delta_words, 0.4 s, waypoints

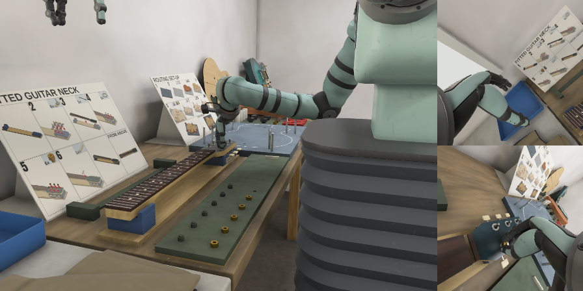R 9 271 1119, -1 100 -2, -14 2 99, 3, tips 13 31 104, 20 45 105, 5 47 104. L -227 -60 631, 0 100 0, 94 0 -33, 70, tips 12 2 105, 18 -80 105, 3 -81 105. Base. Camera 329, 0 24 97, 100 0 0

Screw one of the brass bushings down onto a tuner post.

R near 1 tipaway 1 cw 29 tipright 1 close 3t503507498i499497499m500497499 L near 1t500500500i500500500m500500500 B500500500
